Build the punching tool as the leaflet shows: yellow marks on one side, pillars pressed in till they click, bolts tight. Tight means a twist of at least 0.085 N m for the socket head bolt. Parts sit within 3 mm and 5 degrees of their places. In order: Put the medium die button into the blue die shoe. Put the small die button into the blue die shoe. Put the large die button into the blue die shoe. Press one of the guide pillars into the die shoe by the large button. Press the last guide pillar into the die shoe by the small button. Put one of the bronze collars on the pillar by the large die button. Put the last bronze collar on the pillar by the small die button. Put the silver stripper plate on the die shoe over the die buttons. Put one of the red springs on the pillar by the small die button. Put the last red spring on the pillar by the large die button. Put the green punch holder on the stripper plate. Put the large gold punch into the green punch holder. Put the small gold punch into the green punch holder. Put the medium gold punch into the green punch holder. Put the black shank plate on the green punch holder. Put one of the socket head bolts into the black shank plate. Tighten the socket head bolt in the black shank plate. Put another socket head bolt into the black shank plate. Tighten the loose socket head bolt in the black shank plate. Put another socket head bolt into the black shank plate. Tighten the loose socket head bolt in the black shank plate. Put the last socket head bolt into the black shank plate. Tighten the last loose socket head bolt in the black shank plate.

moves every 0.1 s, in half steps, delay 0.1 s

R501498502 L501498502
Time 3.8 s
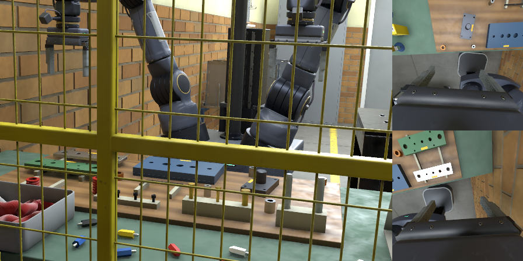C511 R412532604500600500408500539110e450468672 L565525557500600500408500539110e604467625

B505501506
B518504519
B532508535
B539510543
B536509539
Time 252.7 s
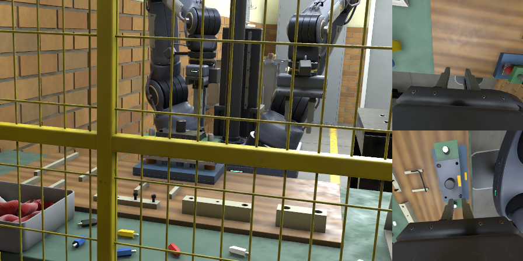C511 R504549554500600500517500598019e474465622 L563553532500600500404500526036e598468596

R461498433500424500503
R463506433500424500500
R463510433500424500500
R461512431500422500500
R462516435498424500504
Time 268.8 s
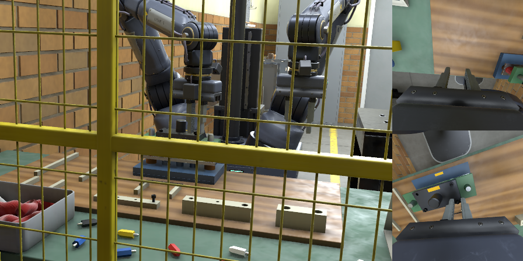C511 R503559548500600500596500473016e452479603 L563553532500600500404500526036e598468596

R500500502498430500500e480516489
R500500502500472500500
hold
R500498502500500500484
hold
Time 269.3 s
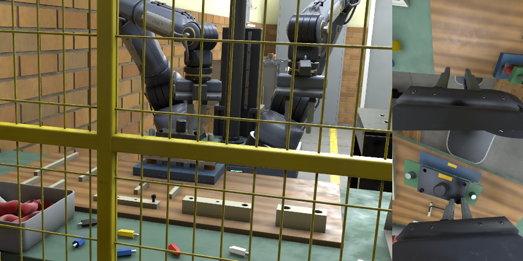C511 R503560548500600500599500515016e449481601 L563553532500600500404500526036e598468596

hold
hold
hold
hold
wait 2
R498498502500546500500
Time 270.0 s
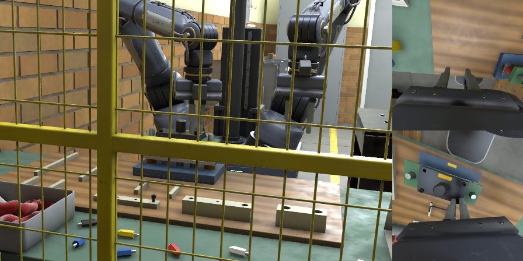C511 R503559548500600500599500515008e449481601 L563553532500600500404500526036e598468596

R498498502500592500500
R498498502500616500500
R498498502500618500500
R500498502500616500500
R500498502500618500500
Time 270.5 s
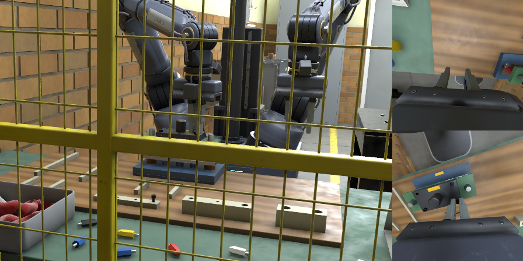C511 R503559548500600500578500438008e455477605 L563553532500600500404500526036e598468596

R500498502498618500500
R500498502498616500500
R500498502500616500500
R498498502500616500500
R498498502500618500500
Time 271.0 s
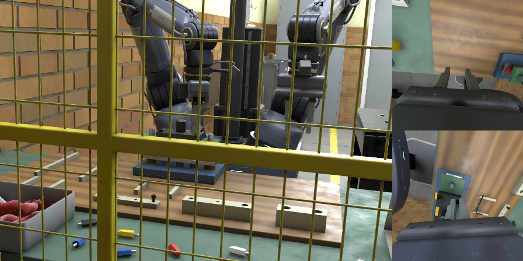C511 R503560548500600500487500401008e461473608 L563553532500600500404500526036e598468596

R500498502500620500500
R500498502500616500500
R500498502500616500500
R500498502500618500500
R498498502500620500500
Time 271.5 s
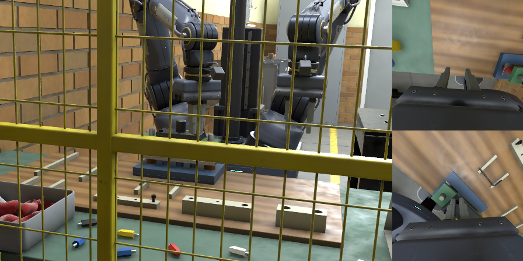C511 R503560548500600500408500461008e467471611 L563553532500600500404500526036e598468596

R498498502500618500500
R498498502498616500500
R498500502498618500500
R498500502500618500500
R498500502500618500500
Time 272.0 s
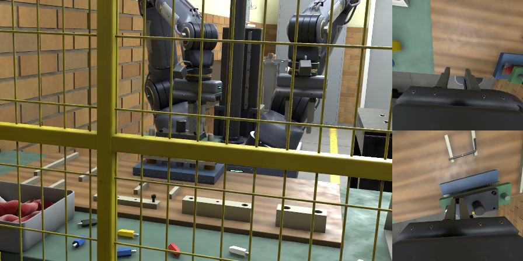C511 R503560548500600500414500551008e472469613 L563553532500600500404500526036e598468596

R498498502500620500500
R498498502500618500500
R498500502500616500500
R498500502500618500500
R498500502500612500514
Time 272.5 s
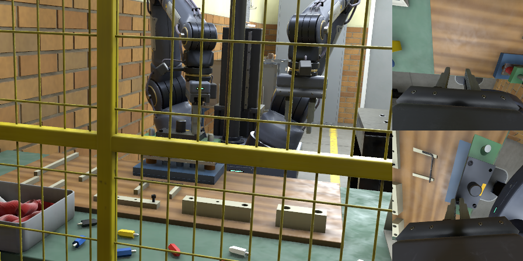C511 R503560548500600500511500599008e480467615 L563553532500600500404500526036e598468596

R498498502500570500507
hold
R500500502498504500500
R500500502
hold
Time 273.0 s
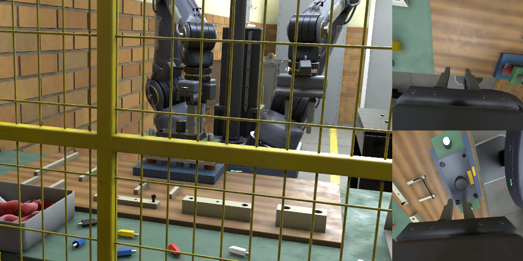C511 R503560548500600500551500586018e483467616 L563553532500600500404500526036e598468596

hold
hold
R498498502500454500500
R498498502500408500500
R498498502500384500500
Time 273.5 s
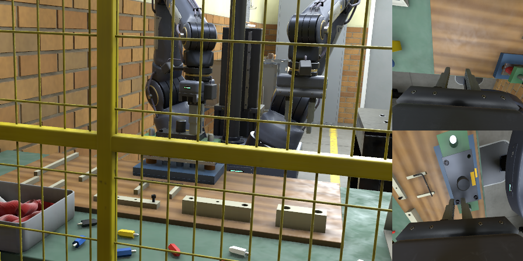C511 R503560548500600500522500598015e480467616 L563553532500600500404500526036e598468596

R500500502500386502500
R500498502500384500500
R500498502500382500500
R498498502500382500500
R500500502500382500500
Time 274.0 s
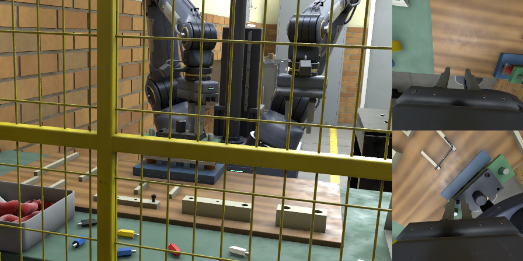C511 R503560548500600500428500569015e473469613 L563553532500600500404500526036e598468596

R500500502500382500500
R498498502500382500500
R499498504500384500500
R498498502500382500500
R500500502500384500500
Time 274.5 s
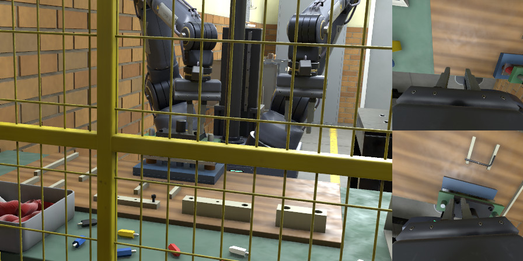C511 R503560548500600500404500473015e467470611 L563553532500600500404500526036e598468596

R500500502500382500500
R500500502500384500500
R498498502500382500500
R498498502498384500500
R500498502498382500500
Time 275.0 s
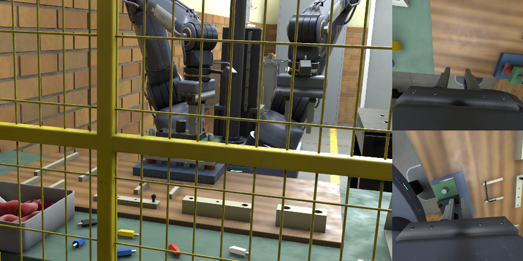C511 R503560548500600500475500403015e461473608 L563553532500600500404500526036e598468596

R500500502500384500500
R500500502500382500500
R500500502500382500500
R500498502500382500500
R498498502500384500500
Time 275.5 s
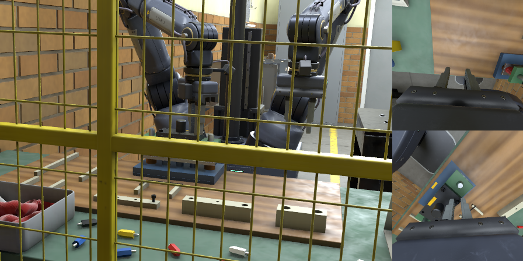C511 R503560548500600500570500429015e455477605 L563553532500600500404500526036e598468596

R498498502500382500500
R500500502498382500500
R500500502498392500500
R500500502500428500500
R500498502
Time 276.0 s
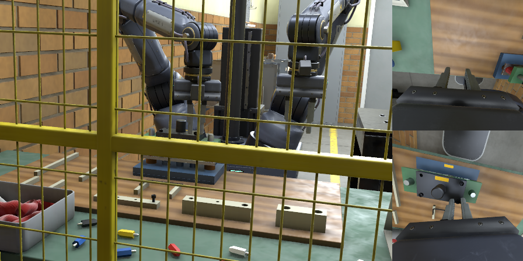C511 R503560548500600500600500510015e450480602 L563553532500600500404500526036e598468596

R500498502500496500500
R499498504500500500485
hold
hold
hold
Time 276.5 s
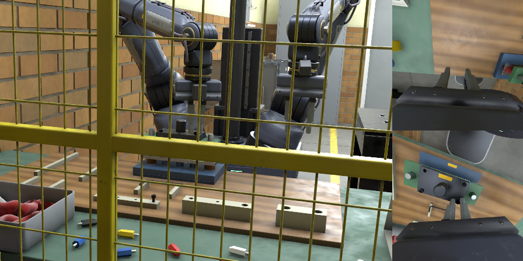C511 R503560548500600500599500515009e450481602 L563553532500600500404500526036e598468596

hold
hold
R500498502500546500500
R500498502500592500500
R500498502498614500500
R500498502498618500500
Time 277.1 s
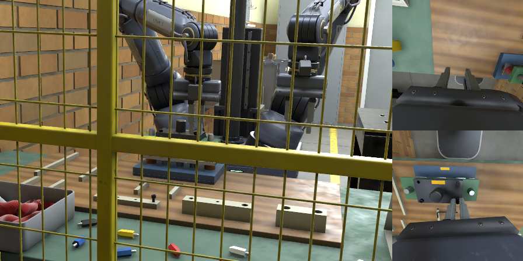C511 R503560548500600500594500465008e453478604 L563553532500600500404500526036e598468596

R498498502500618500500
R498500502500620500500
R498500502500618500500
R498500502500616500500
R498500502500618500500
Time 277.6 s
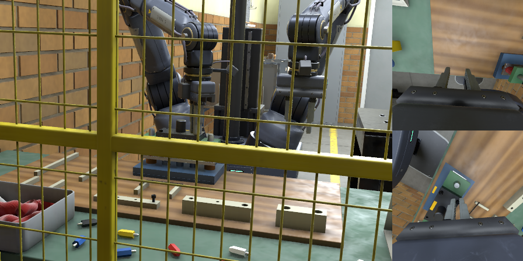C511 R503560548500600500528500404008e457475607 L563553532500600500404500526036e598468596

R498498502500618500500
R498498502500618500500
R498500502500620500500
R498500502500620500500
R498500502500616500500
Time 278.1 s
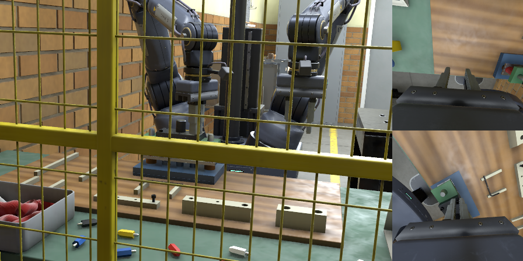C511 R503560548500600500423500436008e465471610 L563553532500600500404500526036e598468596

R498500502500616500500
R498498502500618500500
R498498502500616500500
R500500502500616500500
R500500502500616500500
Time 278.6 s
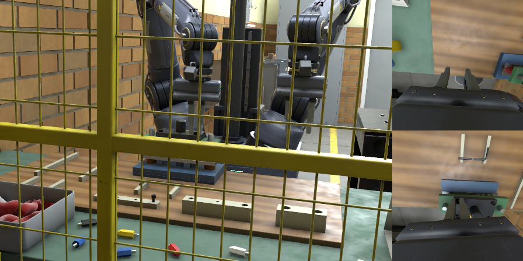C511 R503560548500600500403500523008e470469612 L563553532500600500404500526036e598468596

R500500502500618500500
R500500502500618500500e519496507
R500498502500616500500
R500500502500618498500
R500500502498618500500
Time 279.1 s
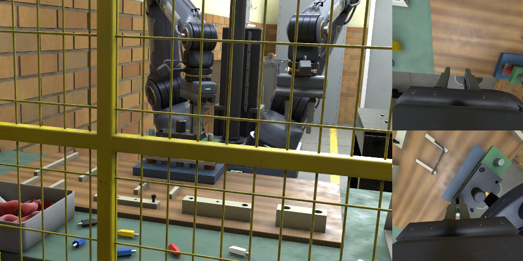C511 R503560548500600500469500595008e476468614 L563553532500600500404500526036e598468596

R500500502498618500500
R500500502500610500515
R500500502500574500507
hold
hold
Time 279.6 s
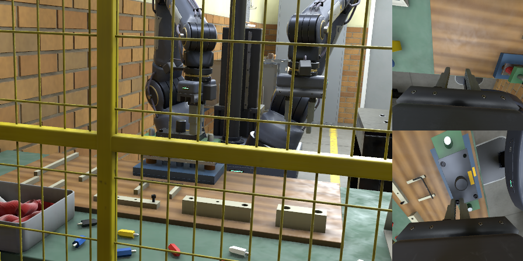C511 R503560548500600500551500586008e483467616 L563553532500600500404500526036e598468596

hold
R498498502
hold
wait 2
R500498502500456500500
R500498502500410500500
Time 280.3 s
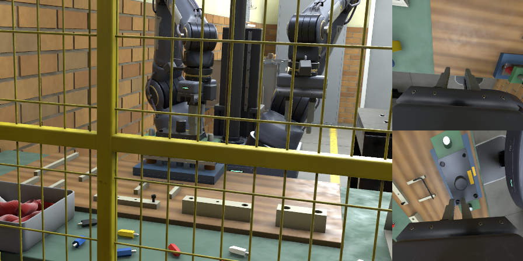C511 R503560548500600500549500587015e483467616 L563553532500600500404500526036e598468596

R498500502500384500500
R498500502500382500500
R498498502500384498500
R498498502500384498500
R498498502500380500500
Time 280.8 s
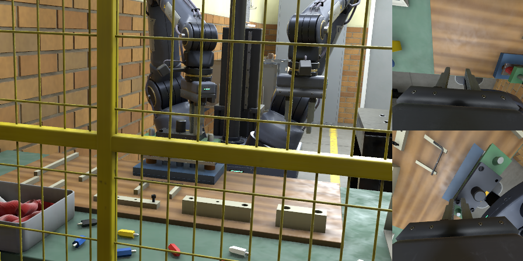C511 R503560548500600500443500582015e474468614 L563553532500600500404500526036e598468596

R500500502500384500500
R500500502500384500500
R500500502500382500500
R500498502500384500500
R498498502500382500500
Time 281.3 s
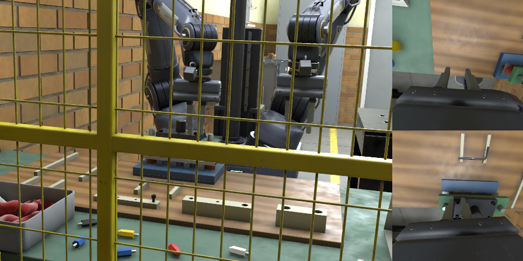C511 R504560548500600500400500494015e468470611 L563553532500600500404500526036e598468596

R498498502500380500500
R498500502500382500500
R500500502500384500500
R500500502500382500500
R500498502498382500500
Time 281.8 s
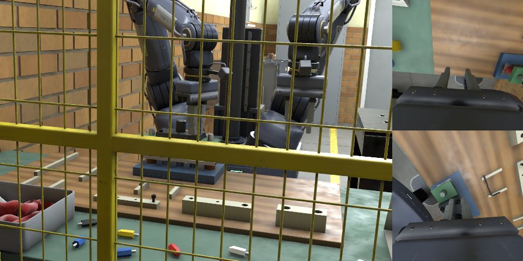C511 R503560548500600500455500411015e462473608 L563553532500600500404500526036e598468596

R498498502498384500500
R499498504500382500500
R498500502500384500500
R500500502500382500500
R500500502500382500500
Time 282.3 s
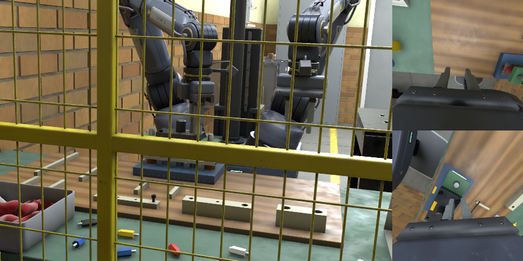C511 R503560548500600500553500415015e456476606 L563553532500600500404500526036e598468596

R500498502500380500500
R500498502500382500500
R500498502500384500500
R500498502500392500500
R498500502498428500500
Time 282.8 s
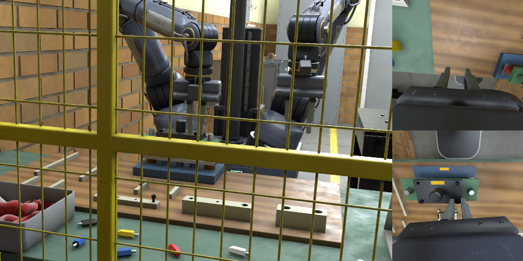C511 R503560548500600500600500493015e451480603 L563553532500600500404500526036e598468596

R498500502498472500500
hold
R500498502500500500484
hold
hold
hold
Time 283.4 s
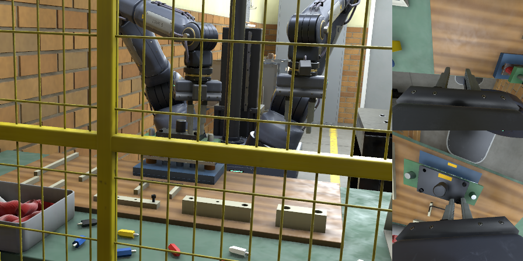C511 R503560548500600500599500515015e449481602 L563553532500600500404500526036e598468597

hold
hold
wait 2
R500500502500546500500
R500500502500592500500
R500500502500616500500
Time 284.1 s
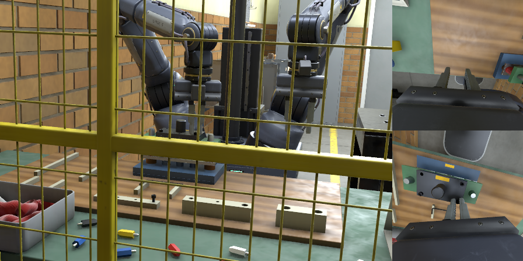C511 R503560548500600500599500484009e451480603 L563553532500600500404500526036e598468596

R500500502500614500500
R500500502500618498500
R500500502500618498500
R500500502500620500500
R500500502500618500500
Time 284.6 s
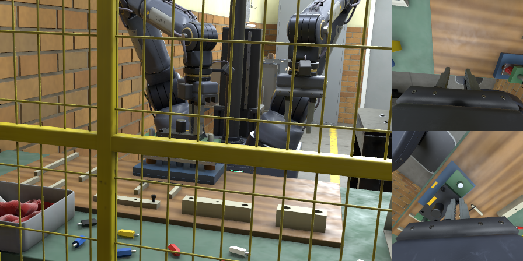C511 R503560548500600500538500407009e457475606 L563553532500600500404500526036e598468596

R500500502500618500500
R500500502500616500500
R500500502500618500500
R500500502500618500500
R500500502500616500500
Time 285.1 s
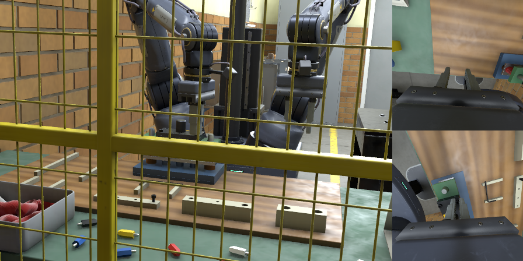C511 R503560548500600500439500421009e463472609 L563553532500600500404500526036e598468596

R500500502500618500500
R500500502500616500500
R500500502500616500500
R500500502500618500500
R500500502500618500500
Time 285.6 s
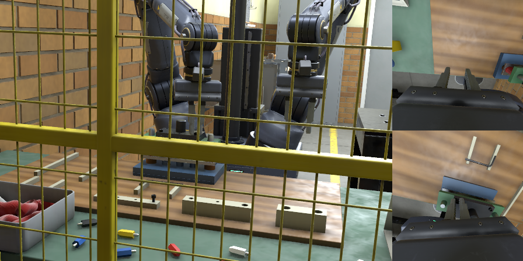C511 R503560548500600500400500502009e468470611 L563553532500600500404500526036e598468596

R500500502500618500500
R500500502498618500500
R498500502498616500500
R498500502500616500500
R498500502500620498500
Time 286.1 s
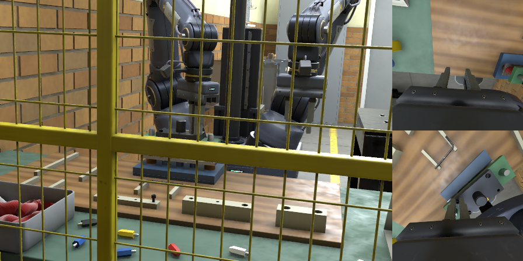C511 R503560548500600500460500592009e477468614 L563553532500600500404500526036e598468596

R498500502500618500500
R498500502500616500500
R498500502500610500515e523498507
R498500502498572500507
hold
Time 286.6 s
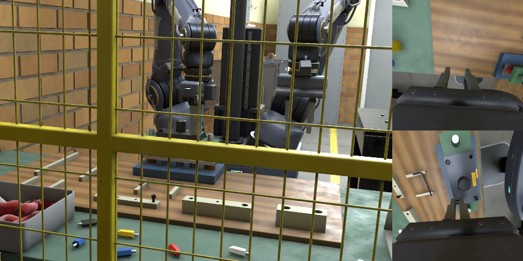C511 R503560548500600500549500587009e482467616 L563553532500600500404500526036e598468596

R498500502500506502500
hold
R500498502
hold
hold
hold
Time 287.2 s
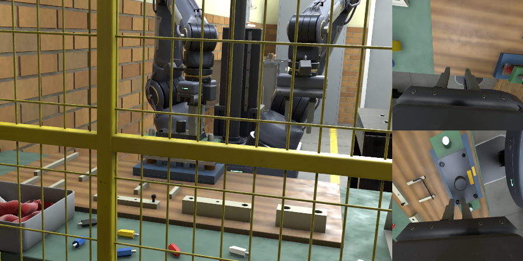C511 R503560548500600500551500586016e483467616 L563553532500600500404500526036e598468596

R500500502500454498500
R498500502500408498500
R498498502500384500500
R498498502500384500500
R500498502500384500500
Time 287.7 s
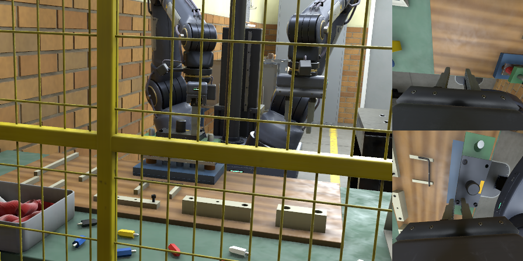C511 R503560548500600500482500598016e477468614 L563553532500600500404500526036e598468596

R498498502500382500500
R500498502500380500500
R500500502500384500500
R500500502500384500500
R498500502500384500500
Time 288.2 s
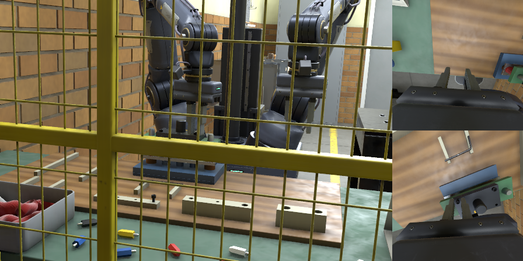C511 R503560548500600500406500535016e471470612 L563553532500600500404500526036e598468596

R498498502500382500500
R498498502500382500500
R500498502500384500500
R500500502500382500500
R500500502500382500500
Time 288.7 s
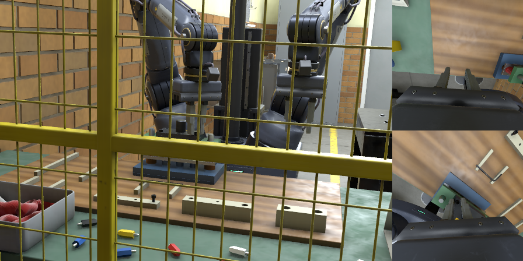C511 R503560548500600500423500437016e464472609 L563553532500600500404500526036e598468596

R498500502500382500500
R498498502500384500500
R500498502500384500500
R500498502500380500500
R500500502500380500500
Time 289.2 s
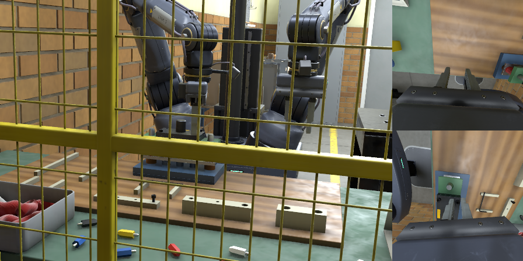C511 R503560548500600500516500401016e458475607 L563553532500600500404500526036e598468597

R500500502500384500500
R500500502500382500500
R498498502500382500500
R498498502500382500500
R500498502500382500500
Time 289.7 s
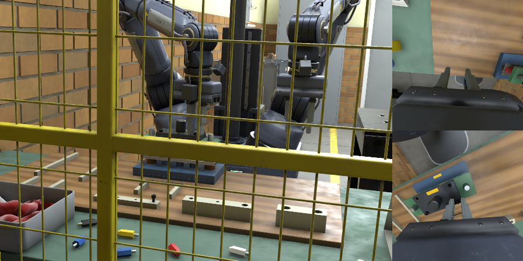C511 R503560548500600500593500463016e453479603 L563553532500600500404500526036e598468597

R500500502500390500500
R500500502500430498500
R498500502500470498500
hold
R500498502498500500484
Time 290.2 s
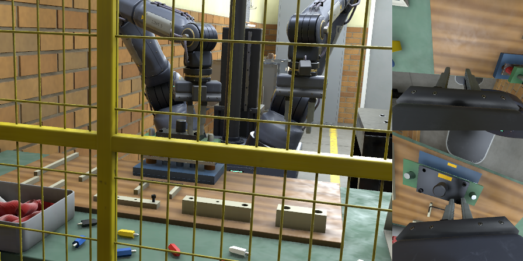C511 R503560548500600500599500515016e449481602 L563553532500600500404500526036e598468597

hold
hold
hold
hold
hold
R499500504500546500500
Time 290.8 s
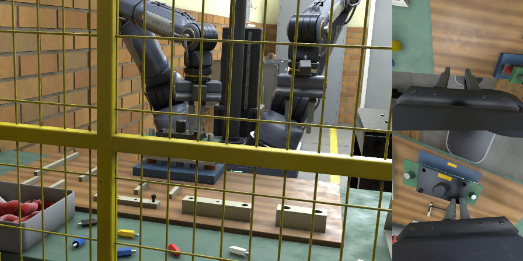C511 R503560548500600499599500515009e449481602 L563553532500600500404500526036e598468597

R499500504500592500500
R499500504500618500500
R501500504502616500500
R500500502502618500500
R500500502500616500500
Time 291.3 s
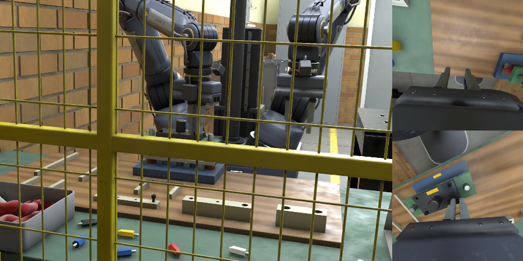C511 R503560548500600500578500437009e454478604 L563553532500600500404500526036e598468596

R500500502500616500500
R500500502500618500500
R500500502500616500500
R500500502500616500500
R500500502500616500500
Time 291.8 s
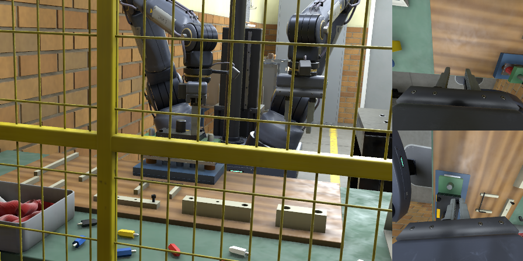C511 R503560548500600500476500403009e461473608 L563553532500600500404500526036e598468596

R500500502500618500500
R500500502500618500500
R500498502500618500500
R500498502500618500500
R500498502500618500500
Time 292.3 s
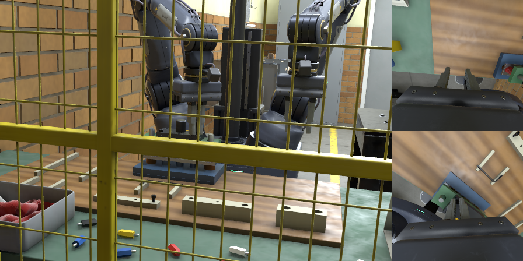C511 R503560548500600500408500462009e466471610 L563553532500600500404500526036e598468596

R500498500498618500500
R500498500498620500500
R500498500498620500500
R498498500500618500500
R498498502500616500500
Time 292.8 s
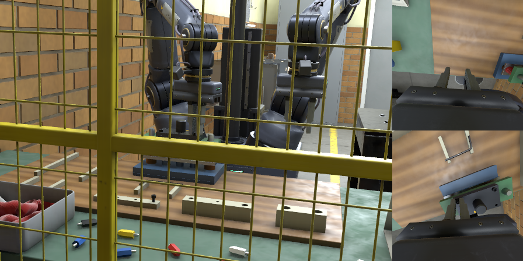C511 R503560548500600500420500560009e473469613 L563553532500600500404500526036e598468596

R500500502498616500500
R501500504498618500500e521496507
R500500502500620498500
R500500502500620498500
R498500502500612500514
